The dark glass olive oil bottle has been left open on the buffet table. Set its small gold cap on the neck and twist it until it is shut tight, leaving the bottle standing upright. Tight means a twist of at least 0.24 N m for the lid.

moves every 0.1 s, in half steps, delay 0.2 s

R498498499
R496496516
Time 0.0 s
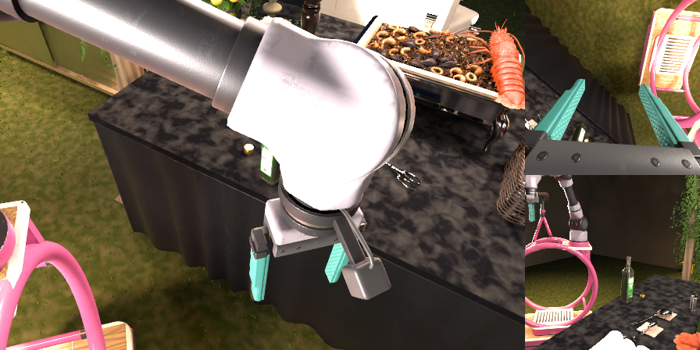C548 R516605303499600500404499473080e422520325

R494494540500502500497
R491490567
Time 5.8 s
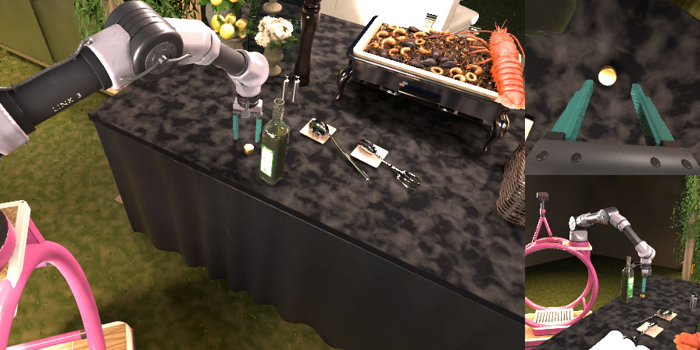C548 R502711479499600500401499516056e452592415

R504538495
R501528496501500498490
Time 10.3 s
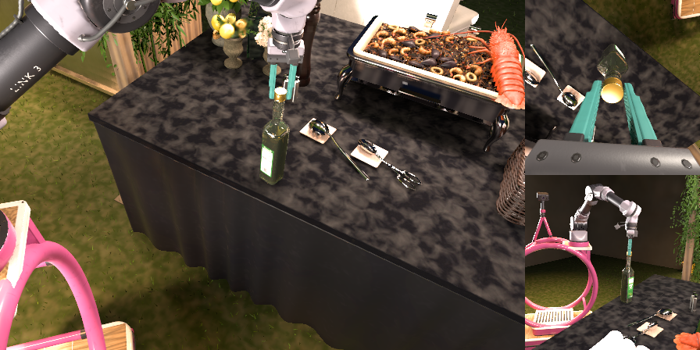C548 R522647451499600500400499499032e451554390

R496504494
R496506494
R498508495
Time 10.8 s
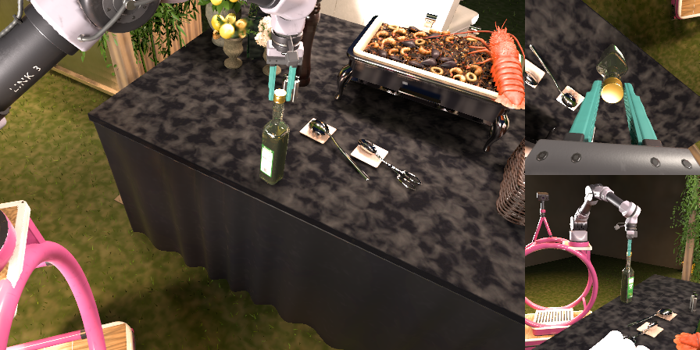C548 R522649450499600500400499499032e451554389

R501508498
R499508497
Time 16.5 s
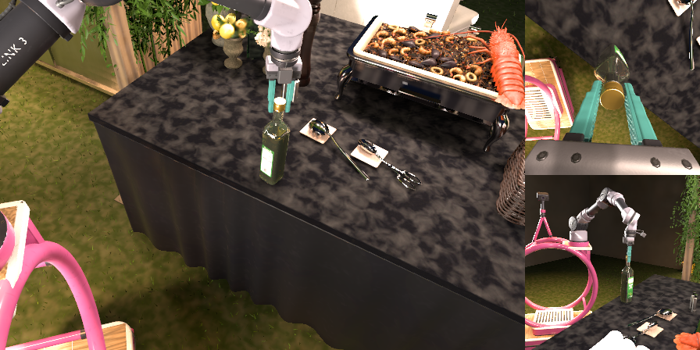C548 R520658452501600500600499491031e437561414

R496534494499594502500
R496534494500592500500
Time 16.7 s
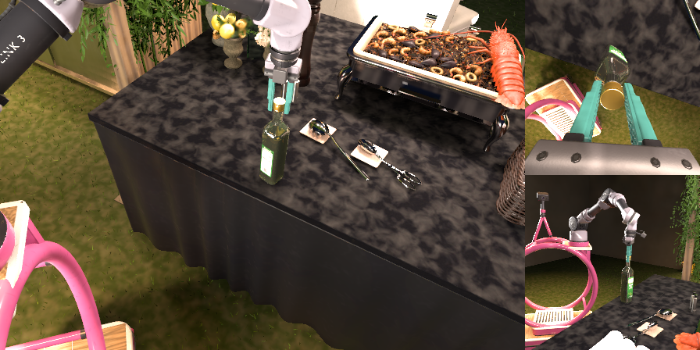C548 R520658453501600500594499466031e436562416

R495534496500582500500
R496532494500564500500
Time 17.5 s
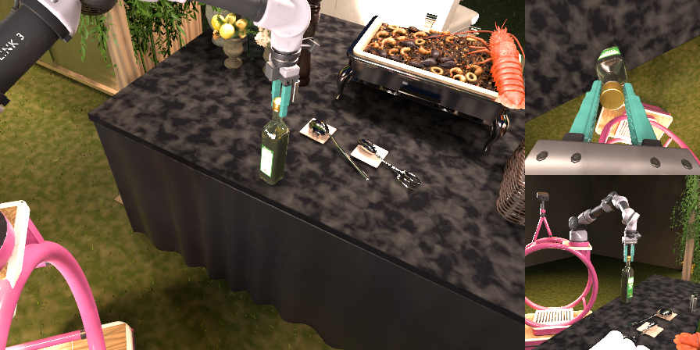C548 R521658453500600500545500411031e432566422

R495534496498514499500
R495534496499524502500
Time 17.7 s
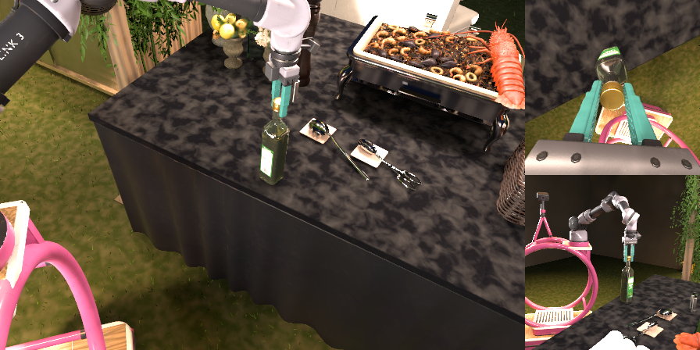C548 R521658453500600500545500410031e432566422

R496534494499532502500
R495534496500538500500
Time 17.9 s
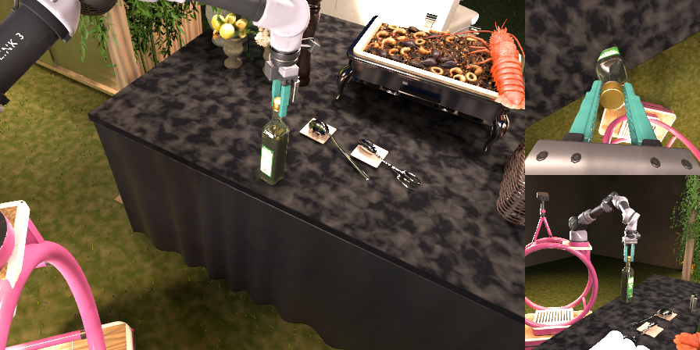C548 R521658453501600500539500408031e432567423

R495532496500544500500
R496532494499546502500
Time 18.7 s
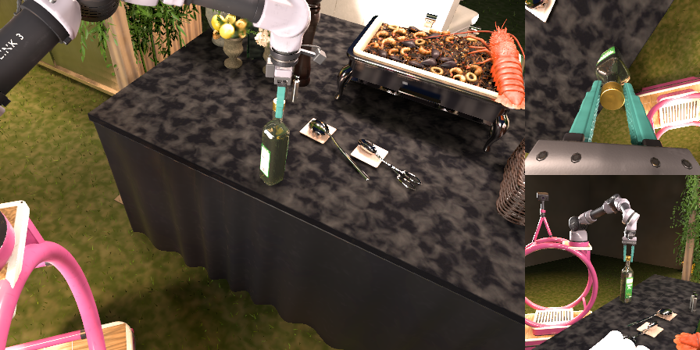C548 R522658452500600499491499400031e430571426

R495534502500514500500
R495534502500514500500
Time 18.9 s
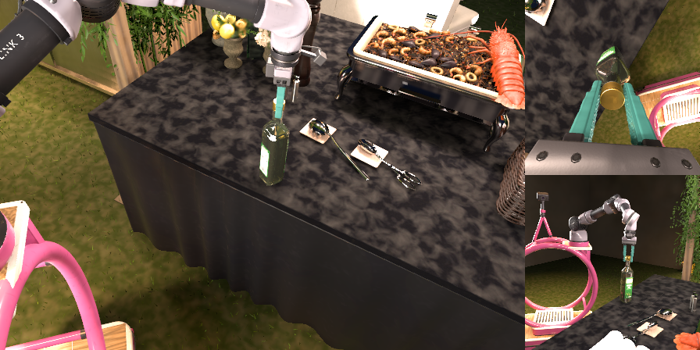C548 R522658452500600500486500401031e430571427

R496532501500512500500
R496532501500510500500
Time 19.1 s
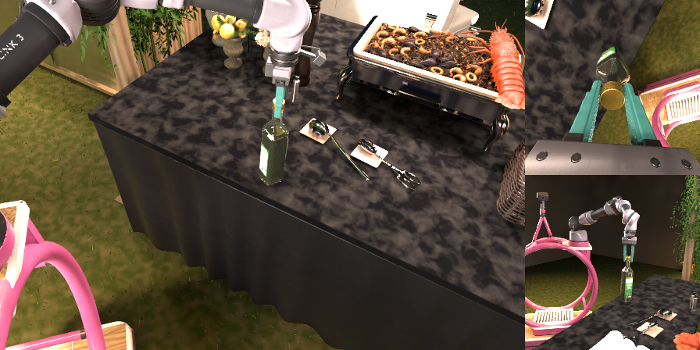C548 R522658452500600499480499402031e428575430

R497532501500512500500
R498532499500512500500
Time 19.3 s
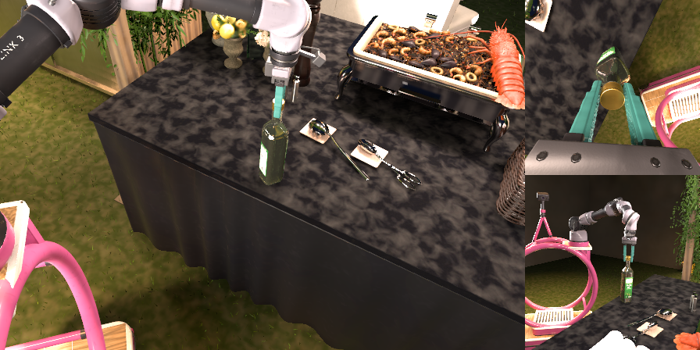C548 R522658452500600499478499402031e427576431

R498532499500512500500
hold
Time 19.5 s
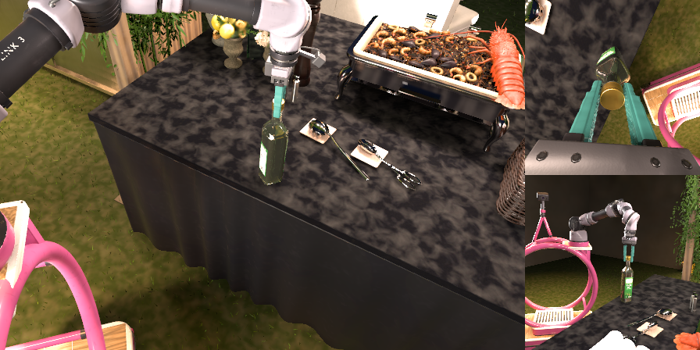C548 R522658452500600499474499403031e427578432

R496532499
hold
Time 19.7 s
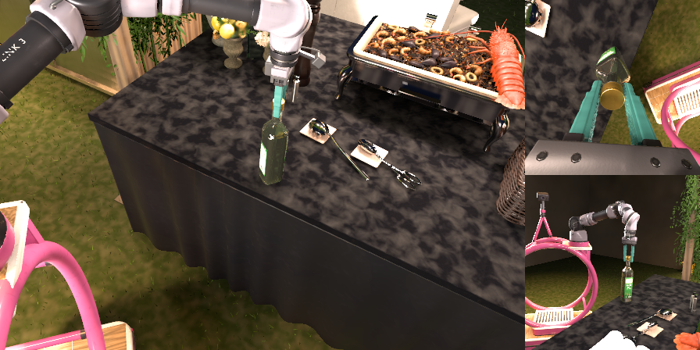C548 R522658452500600499471500404031e426581433

hold
hold
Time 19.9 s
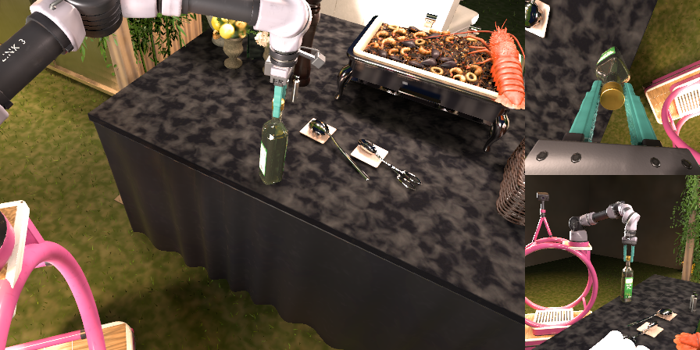C548 R522658452500600500471500404031e426581434

R499538497
R497542497
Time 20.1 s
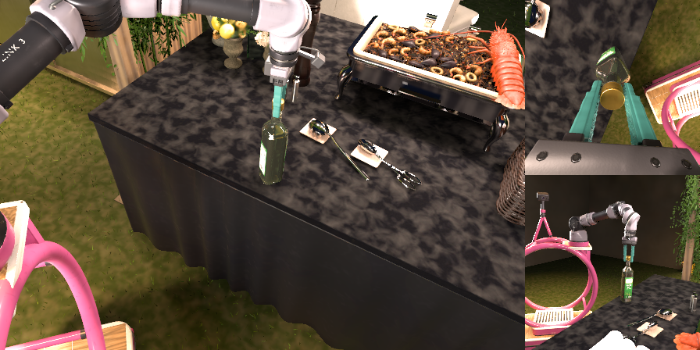C548 R522658452500600499471500404031e426581434

R496544499499506502500
R496544499499510502500
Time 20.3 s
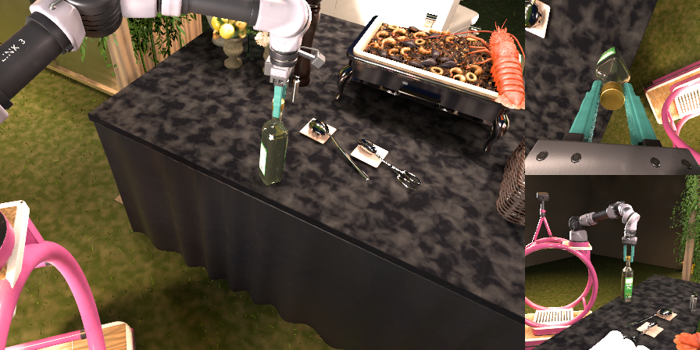C548 R522658452500600500471500404031e426581434

R497544497499514502500
R500500500500500500500
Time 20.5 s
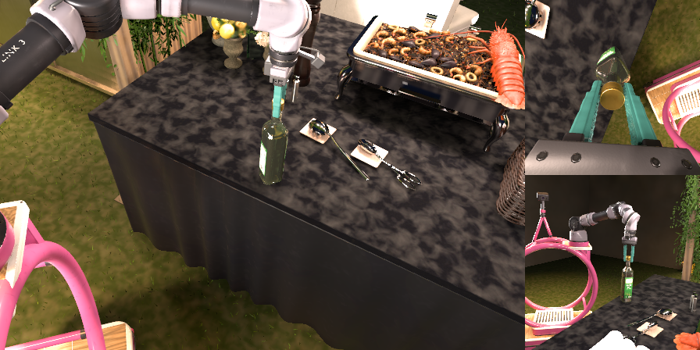C548 R522658452500600500469500405031e425584435

hold
hold
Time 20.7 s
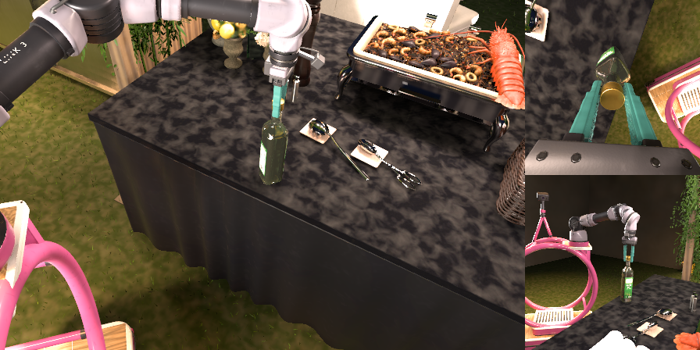C548 R522658452500600499466500406031e425585436

hold
hold
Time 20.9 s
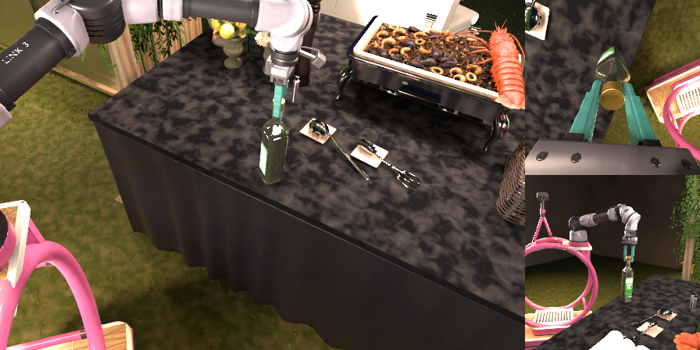C548 R522658452500600499468499405031e425585436

R499496497
hold
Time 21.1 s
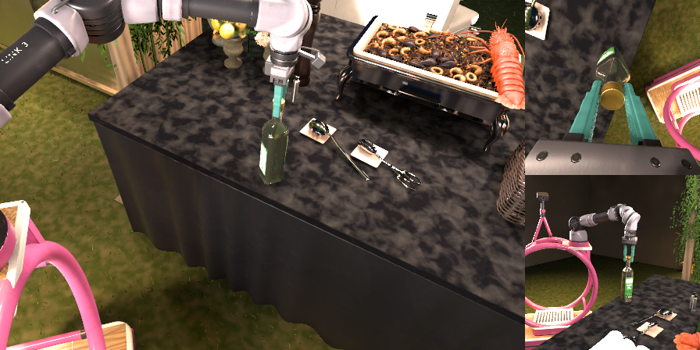C548 R522658452500600499468500405031e425585436

hold
hold
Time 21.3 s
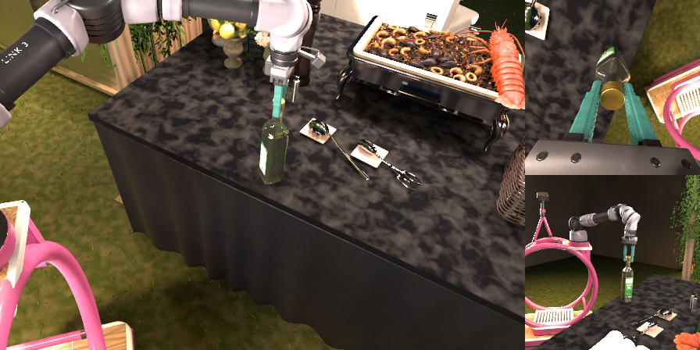C548 R522658452500600499468499405031e425585436

hold
R499496497500500500515
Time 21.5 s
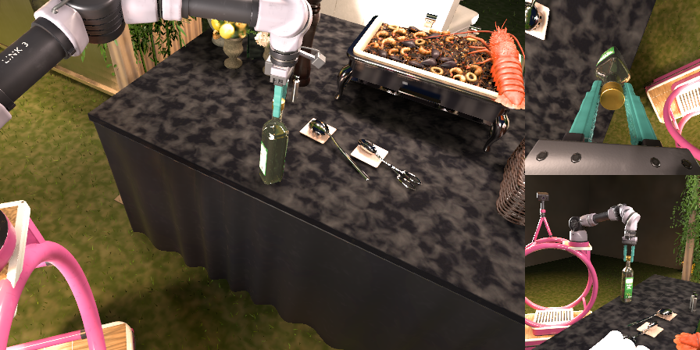C548 R522658452500600499468499405031e425585436

hold
hold
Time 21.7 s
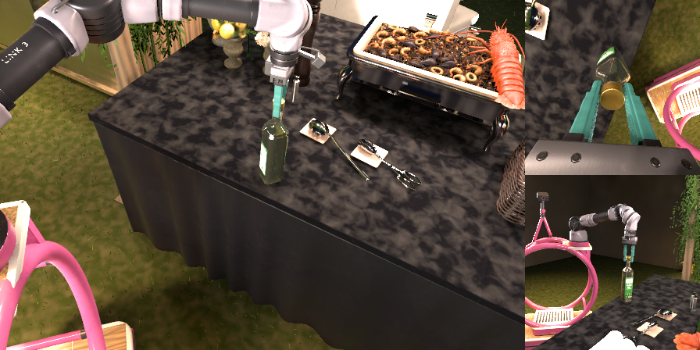C548 R522658452500600499468499405031e425585436

hold
R499492497500500500514
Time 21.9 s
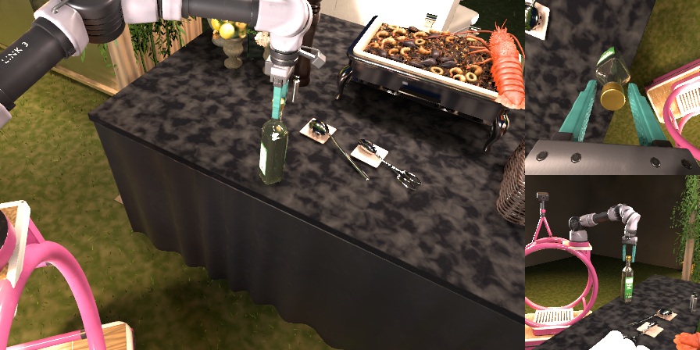C548 R522658452500600499468499405046e425585436

R497482497e500502500
R498466495500500500512e499502502
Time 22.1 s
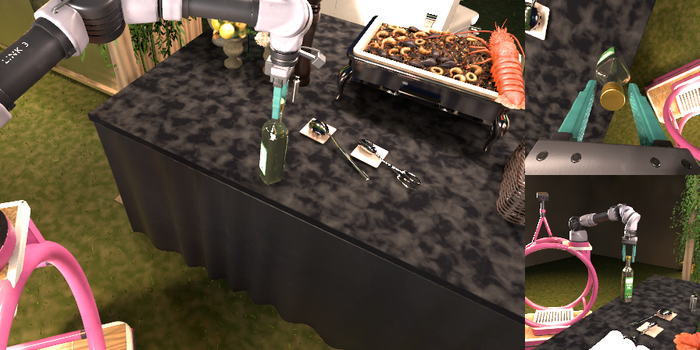C548 R522658452500600499468499405059e425585436

R498446495e499500502
R493430491500500500508
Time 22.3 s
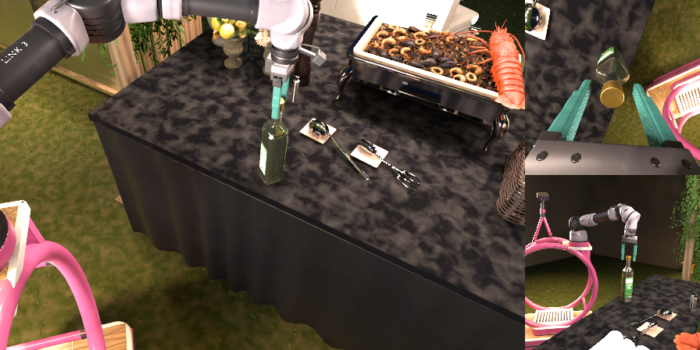C548 R522656452500600499469499405072e425585436

R481422487
R470424478
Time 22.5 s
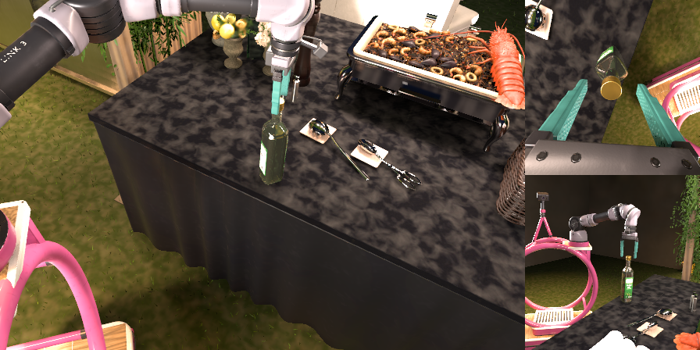C548 R522650451500600499468499405080e424585436

R462438471
R462456471
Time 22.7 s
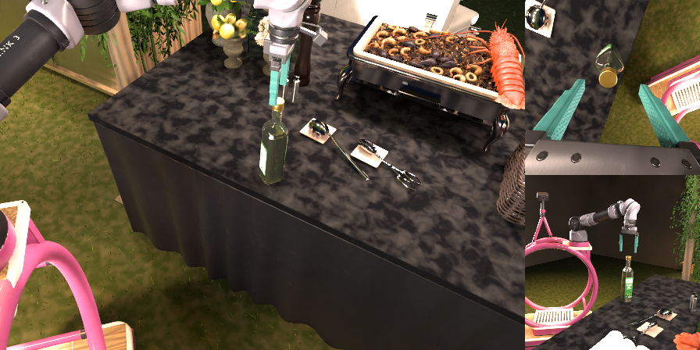C548 R520641450500600499469499405080e422581435

R468474476500500500500
R476486483
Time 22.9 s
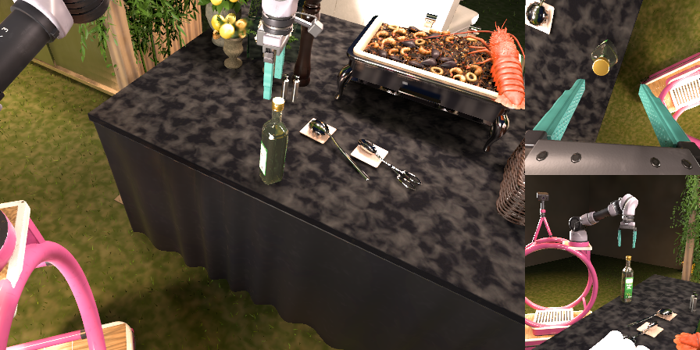C548 R516636447500600499468500405080e418575436

hold
hold
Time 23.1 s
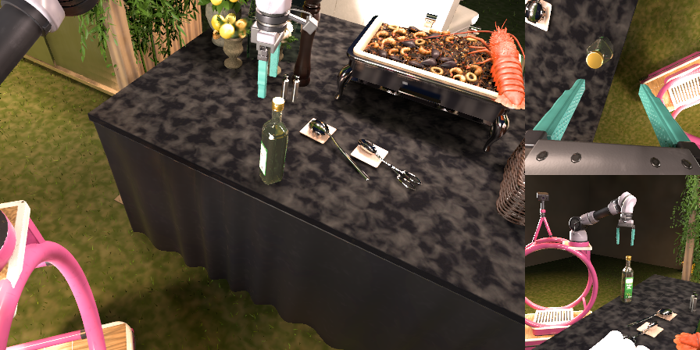C548 R513634445501600500469500405080e415572436

hold
hold
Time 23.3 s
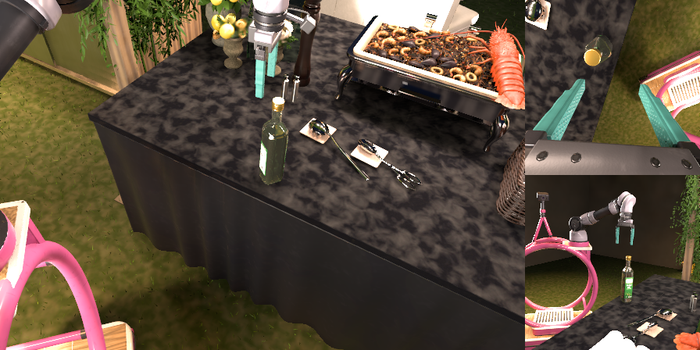C548 R512633445500600499469500405080e413571436

hold
hold
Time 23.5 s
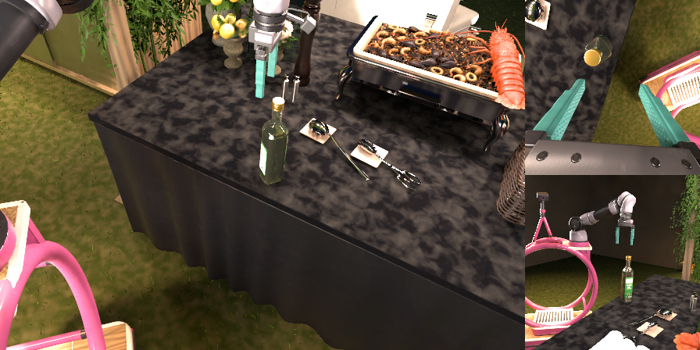C548 R512634445500600499469499405080e413571436

hold
hold
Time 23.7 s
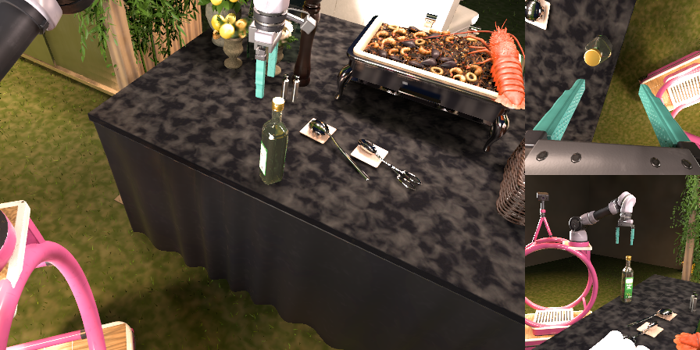C548 R512634445500600499469499405080e413571436

hold
hold
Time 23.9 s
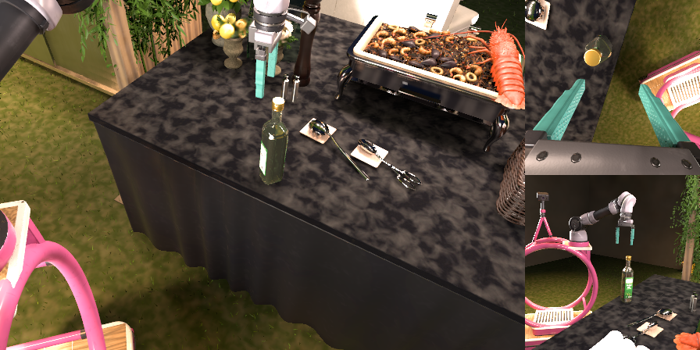C548 R512634445500600499469499405080e413571436

hold
hold
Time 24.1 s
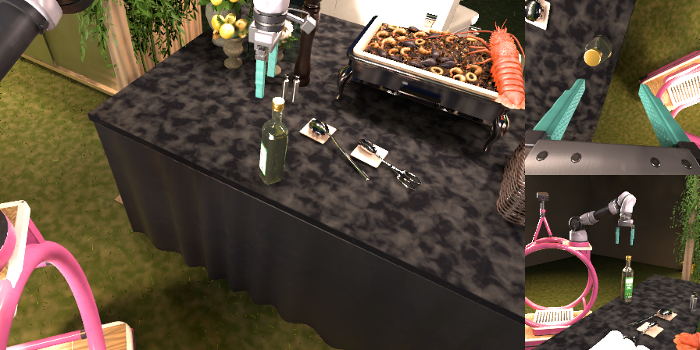C548 R512634445500600499469499405080e413571436

done
